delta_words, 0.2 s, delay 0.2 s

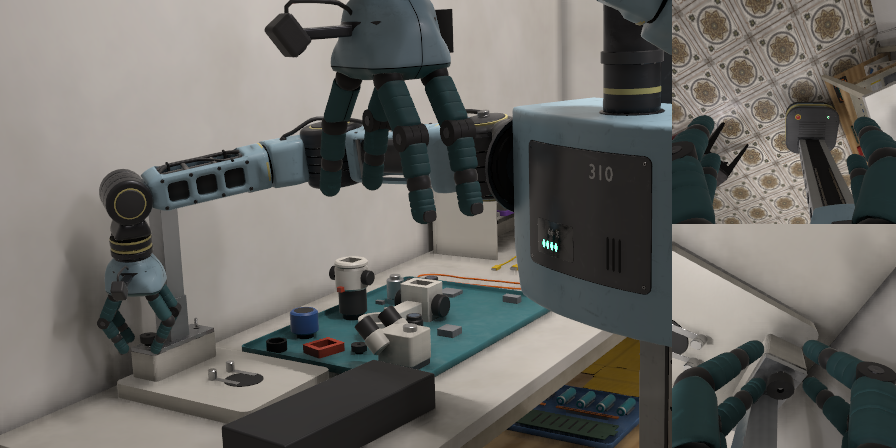R -308 480 1536, -1 99 15, -100 -2 8, 31, tips 18 -24 131, 19 24 131, -19 25 131, -19 -25 131. L 36 137 771, 0 100 0, -47 0 88, 112, tips 19 66 131, 19 -66 131, -19 -66 131, -19 66 131. Base. Camera 567, -1 20 98, 100 5 0

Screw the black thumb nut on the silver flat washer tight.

R right 5 near 1 ccw 18 open 1t500500500i500500500m500500500r500499500 L left 1 B500500500
